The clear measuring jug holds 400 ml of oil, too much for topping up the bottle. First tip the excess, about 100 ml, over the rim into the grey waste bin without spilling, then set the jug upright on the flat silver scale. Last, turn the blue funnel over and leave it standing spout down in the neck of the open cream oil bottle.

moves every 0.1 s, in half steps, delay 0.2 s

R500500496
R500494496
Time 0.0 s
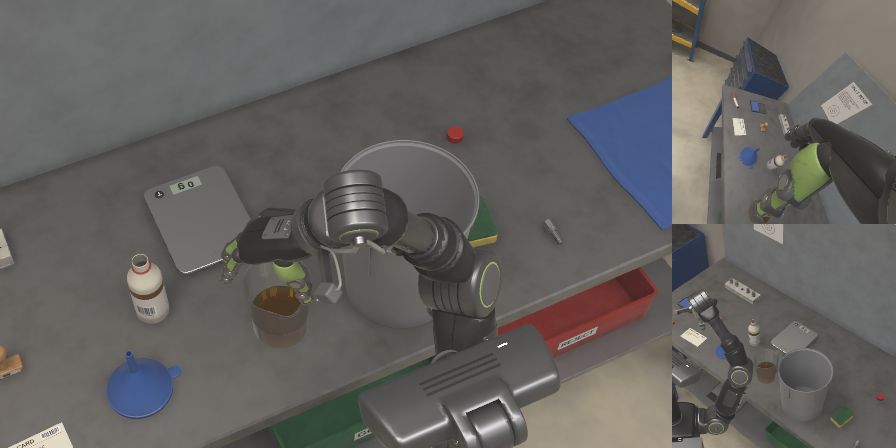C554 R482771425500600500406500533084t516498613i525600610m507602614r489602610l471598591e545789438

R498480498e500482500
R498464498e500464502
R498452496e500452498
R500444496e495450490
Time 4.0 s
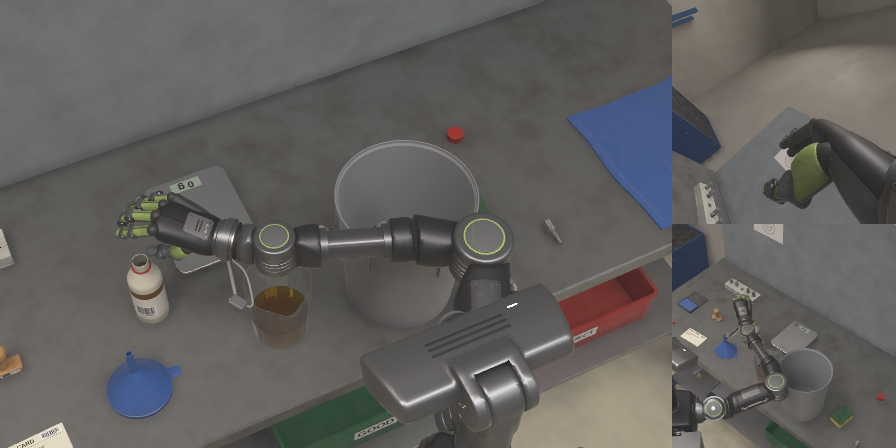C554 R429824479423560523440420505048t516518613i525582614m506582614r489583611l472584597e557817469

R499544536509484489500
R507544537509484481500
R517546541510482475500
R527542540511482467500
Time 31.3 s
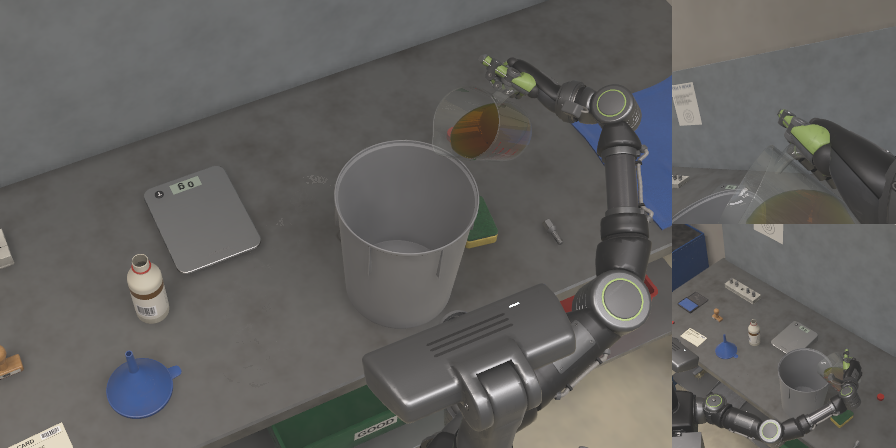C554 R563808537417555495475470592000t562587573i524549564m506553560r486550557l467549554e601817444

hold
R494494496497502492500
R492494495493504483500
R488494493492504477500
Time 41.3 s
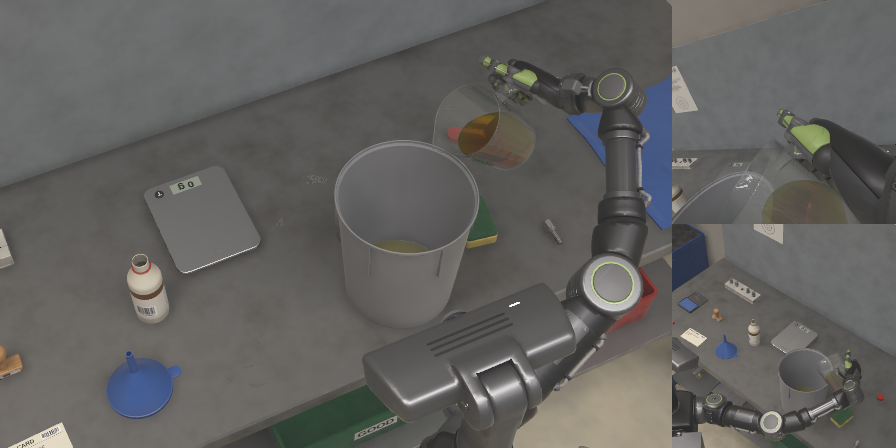C554 R565809536421559483474493596000t563586573i525549562m506552558r486550557l467549554e598811447

R473468508491504515500
R461460513488506521500
R453458517486506525500
R443466518486506529500
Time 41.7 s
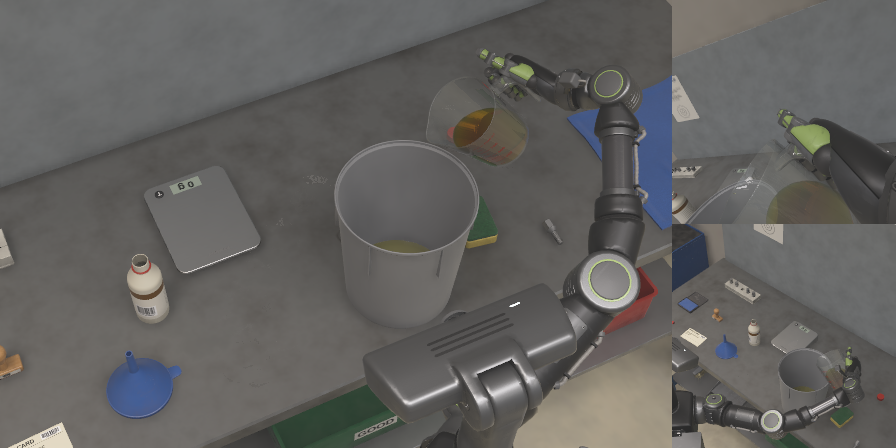C554 R562805537417553482476495597000t563586573i524549562m506552558r486550557l467549554e596810448

R436476519486504531500
R426486523488502529500
R416496526488502529500
R408506529488500527500
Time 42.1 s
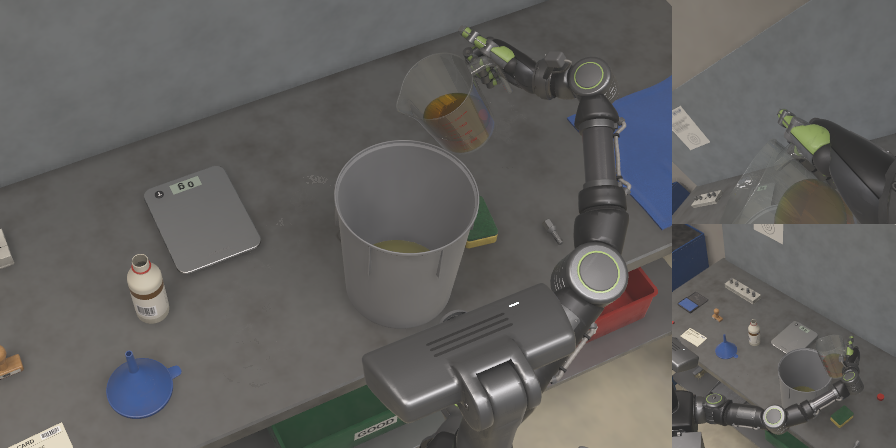C554 R550798542408533481480501598000t563586573i524549562m506552558r486550557l467549554e592811452

R404512529488500525500
R402518529488502523500m500501497
R398520526490502521500
R396520524493502518500
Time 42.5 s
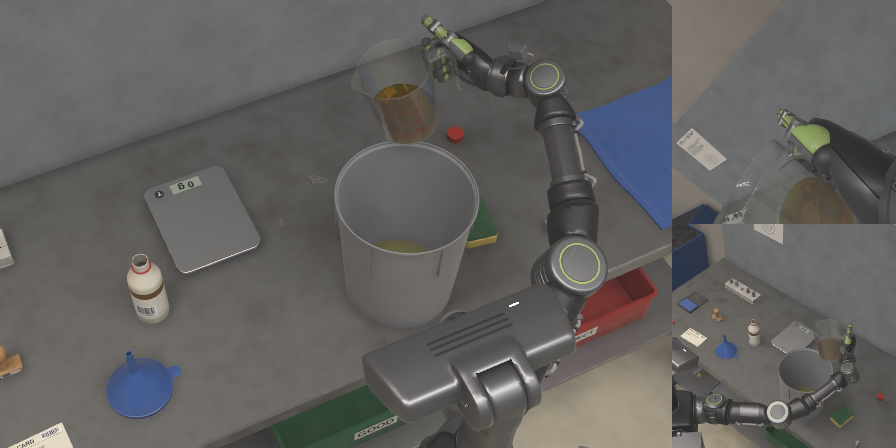C554 R532799548403513479479505598000t563586573i524549562m506552558r486550557l467549554e586815458

R394520524493504516500
R392520524493508514500
R392522522495510512500
R392520518497512510500
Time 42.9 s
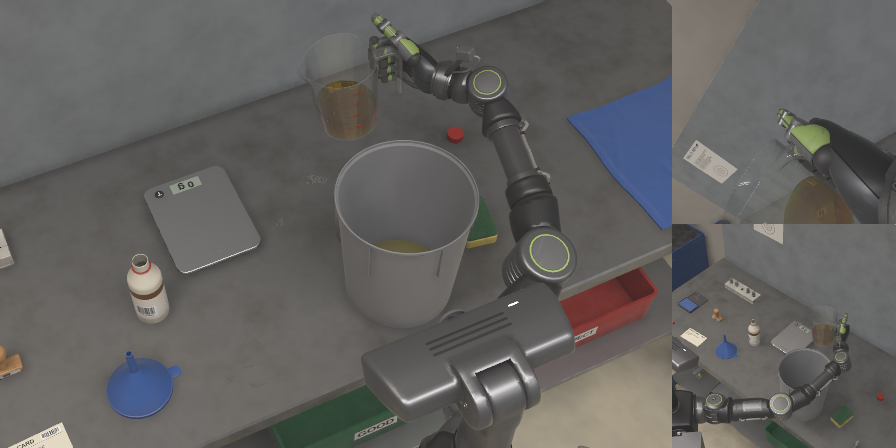C554 R511803555402499479479508597000t563586573i524549562m506552558r486550557l467549554e577819464

R391518514497514508500
R391516512498516506500
R391514510498520506500
R395514506498522504500
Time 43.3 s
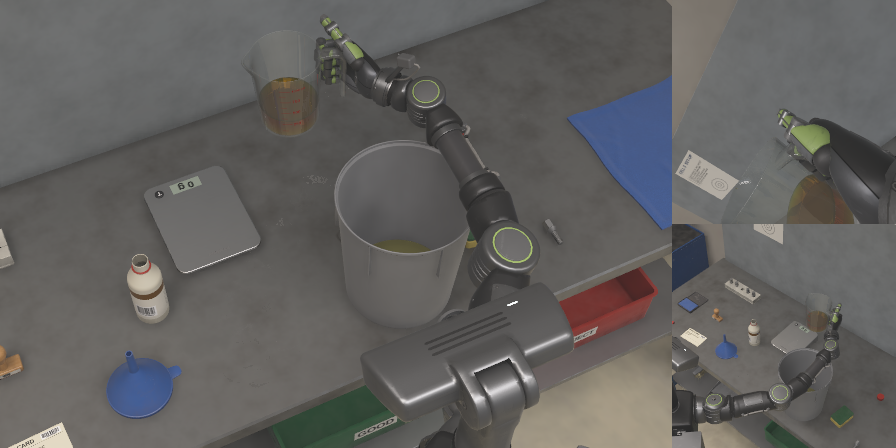C554 R489808560401491487486510598000t563586573i524549562m506552558r486550557l467549554e564822468

R400514499500524502500i501500497
R408514495500528502500
R414514492500528502500
R425514486500528502500
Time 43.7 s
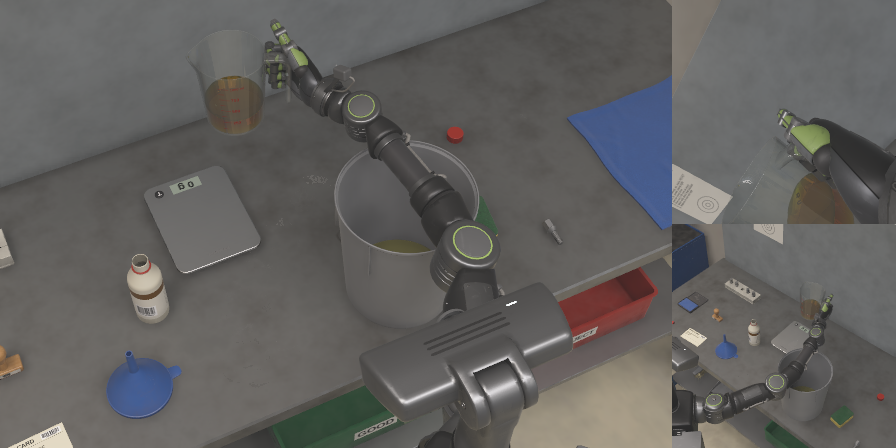C554 R466812563401489501499511599000t563586573i524549562m506552558r486550557l467549554e551823469

R435514481500528500500
R447516478500530500500
R453518478500530498500
R462526475500532498500
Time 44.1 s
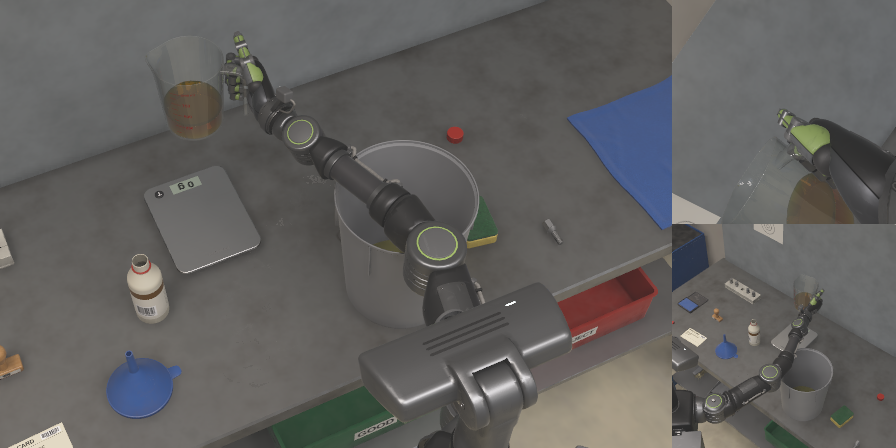C554 R450817561403488520518511598000t563586573i524549562m506552558r486550557l467549554e540822468

R468534470500532498500
R479546464500532498500
R489554463500532498500
R503564460500532500500
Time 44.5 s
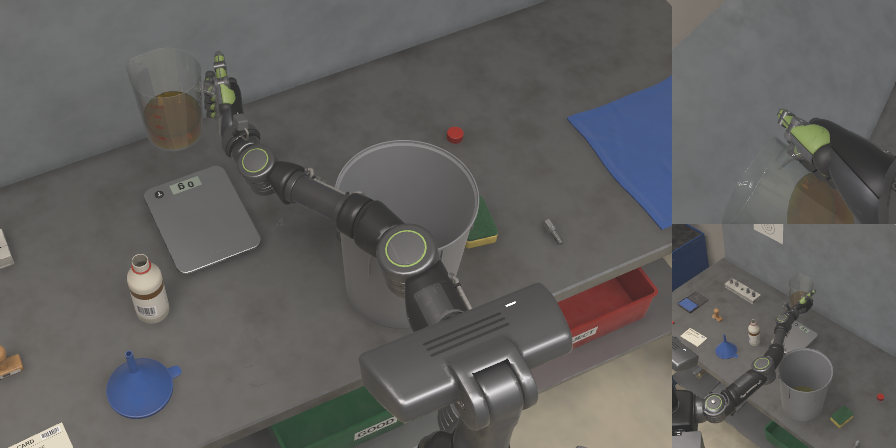C554 R441823558409490541540510591000t563586573i524549562m506552558r486550557l467549554e530821465

R513572459500530500500
R523584462500526500500
R527592464502522500500
R530596468502518502500
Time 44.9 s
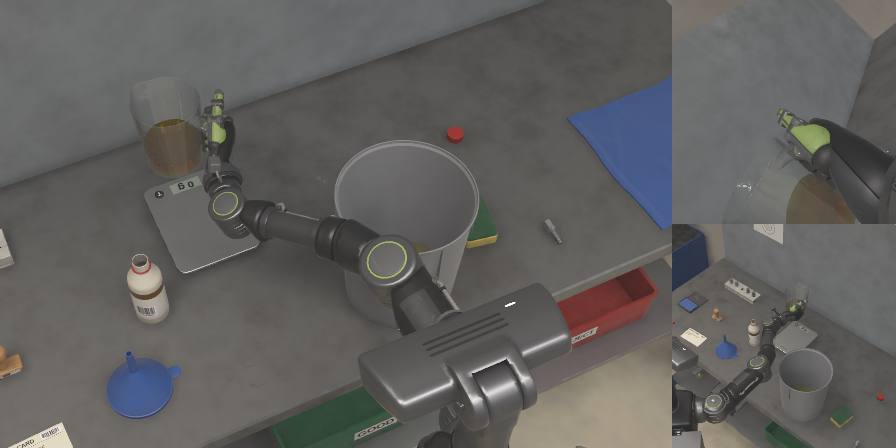C554 R441837551420491560559510580000t563586573i524549562m506552558r486550557l467549554e525824463

R530596470502512502500
R528586476500508502500m500501497
R523568484500506502500
R517542491
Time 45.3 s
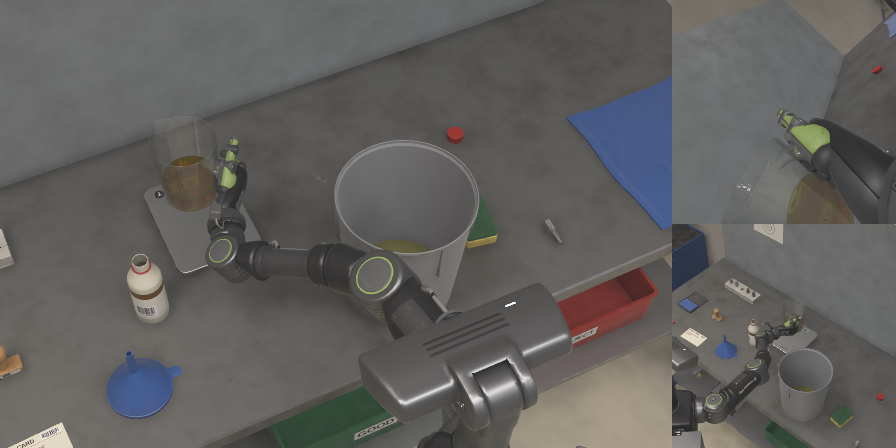C554 R447857545429491569569510572000t563586573i524549562m506552557r486550557l467549554e523832461

R511524493r500501498
R506506494
R502498496
hold
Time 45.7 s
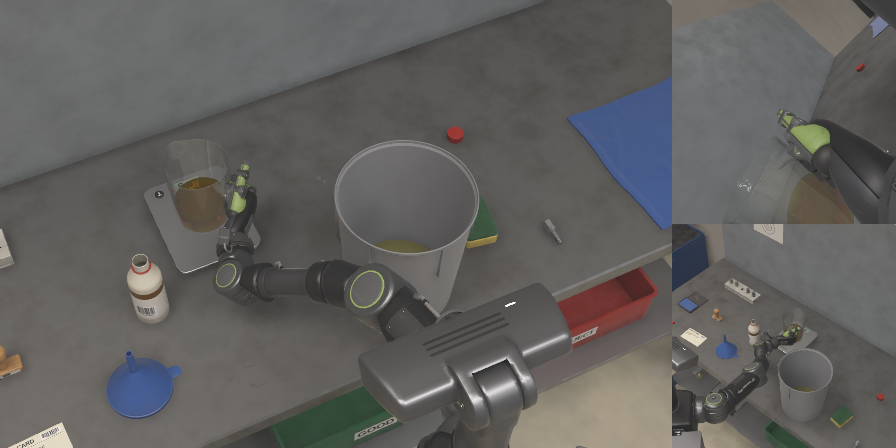C554 R450868543431491571571510570000t563586573i524549562m506552557r486550557l467549554e521837460

hold
hold
R502496496502500502500
hold
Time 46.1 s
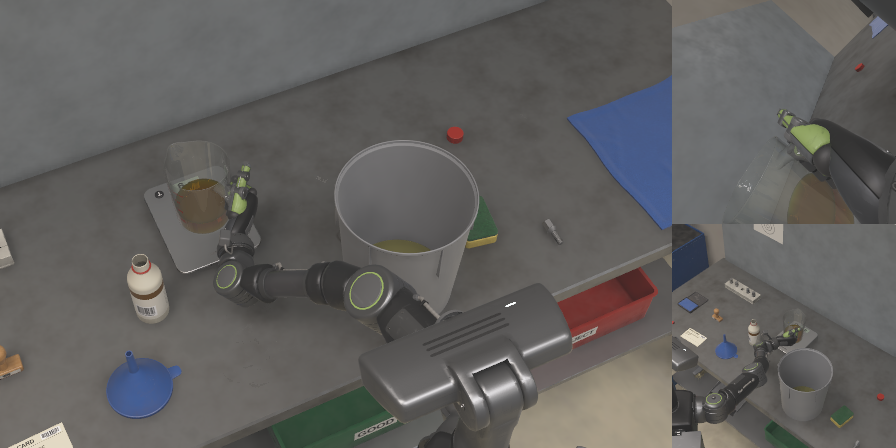C554 R450869543431491571571510570000t563586573i524549562m506552557r486550557l467549554e521837459

R502500494
R505506490
R507514486504500500500
R509518487
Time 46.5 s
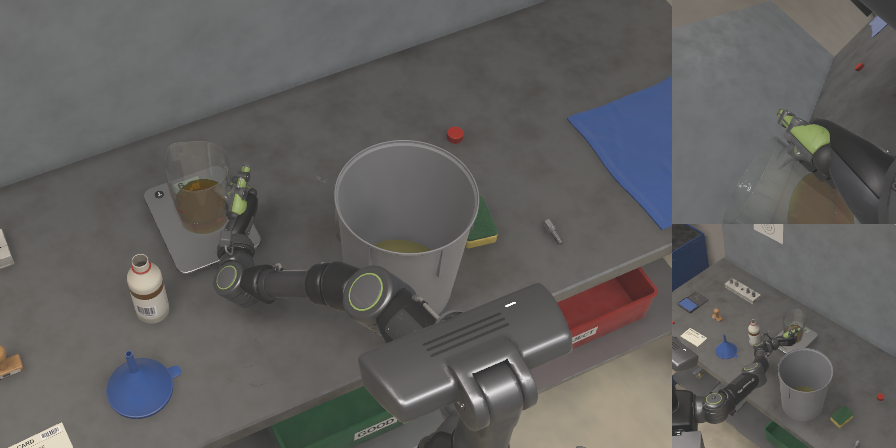C554 R450869543431490571571510570000t563586573i524549562m506552557r486550557l467549554e521838459

R507516488504500502500
R507514492
R505510492
R502504494
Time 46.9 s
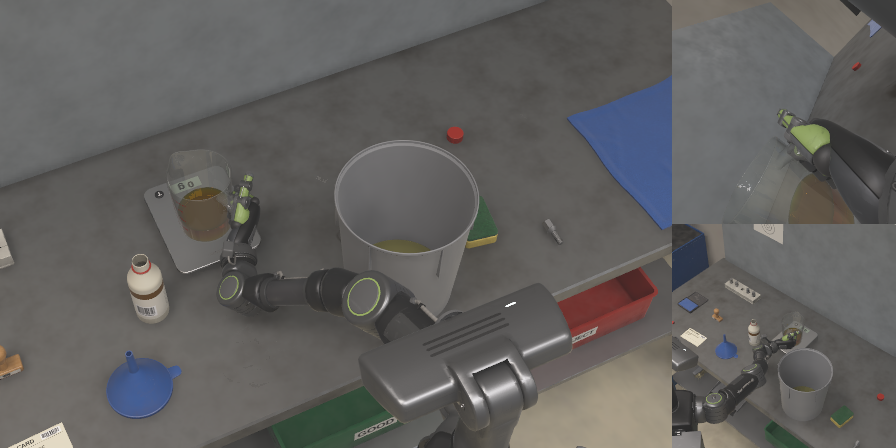C554 R451873541431489571571509570000t563586573i524549562m506552557r486550557l467549554e521840458

hold
hold
R500500496500502500500r500500498
R502500498i500502507m500499508r500500508l500500506
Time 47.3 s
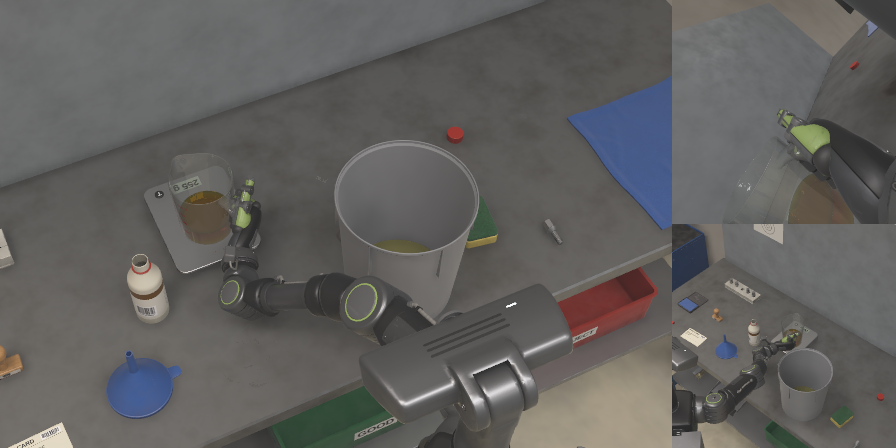C554 R452875541431488571571509570000t563586573i524549562m506552557r486550557l467549554e520841457

Ri500515524m500509529r500510528l500507520
R504500496502502500500i501527529m499529540r499523535l498519527
R506500496502506500500i501528523m500532533r499529529l498519521
R506498494500508500500m500528516
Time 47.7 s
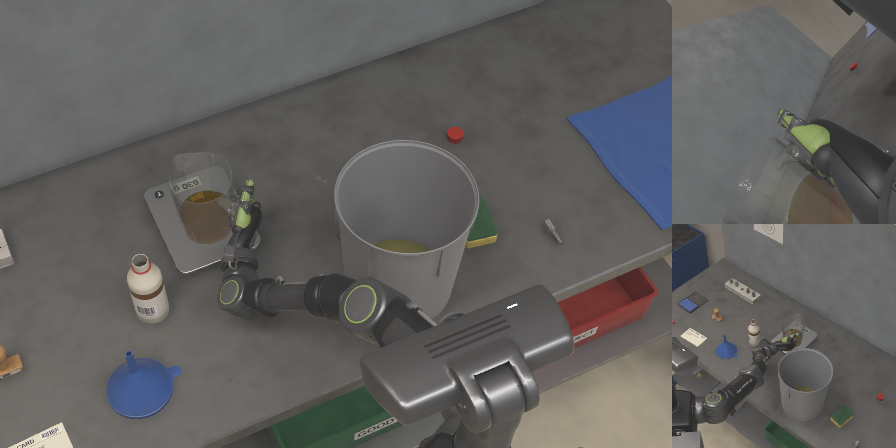C554 R452875541431488572571509570000t562586573i525550570m505550566r486549565l468548561e519841457

R509496491500510500500i501510504m500513504l499507503
R513494489500512500500i500506502m500506501r500505501l499504501
R515494489500512500500
R515494489502510500500i500502500m500501500
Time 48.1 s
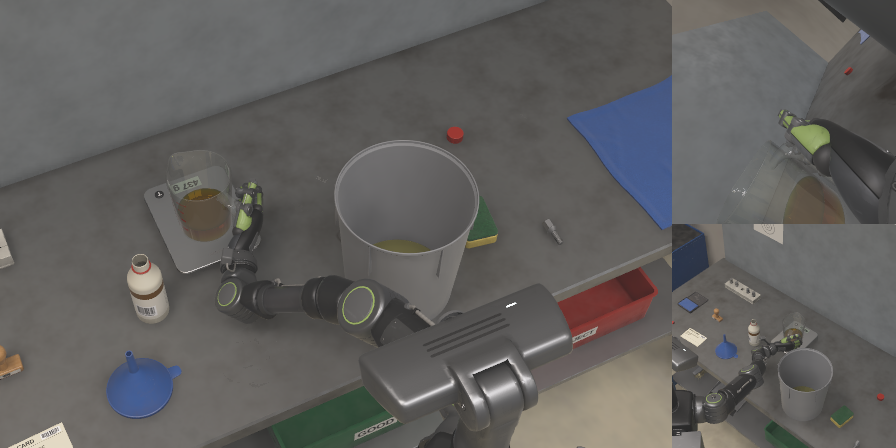C554 R453876540435489575575508566000t561587573i525578593m505583599r485577594l466567582e519842456

R515494489502508502500
R513494489
R509494493500502500500
hold
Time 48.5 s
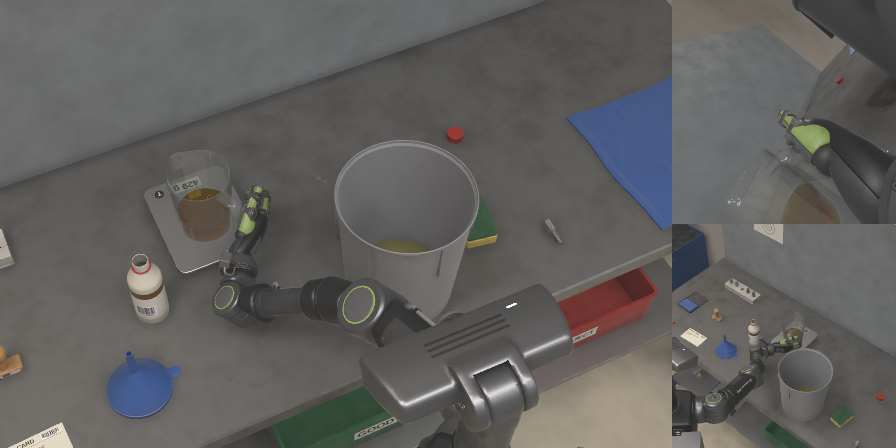C554 R456875538441488580579508560000t561587573i526581594m505585599r485579595l465570582e519841457

hold
hold
hold
hold
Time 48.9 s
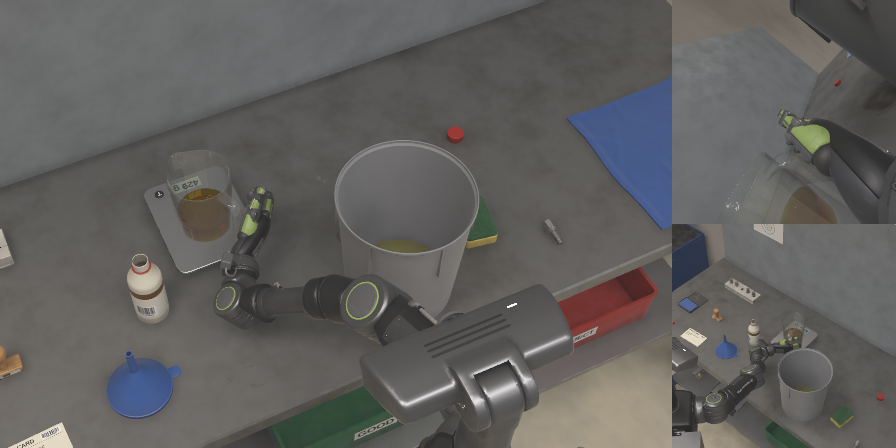C554 R457875538441488580580508560000t561587573i526581594m505585599r485579595l465570582e520841457

R504496498
hold
R504496498
hold
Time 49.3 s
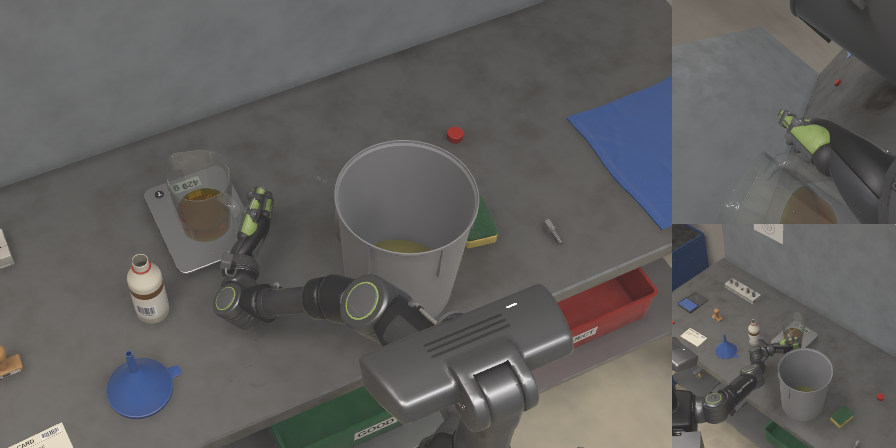C554 R457875538441488580580508560000t561587573i526581594m505585599r485579595l465570582e520840458

hold
hold
R502490496
R504478494
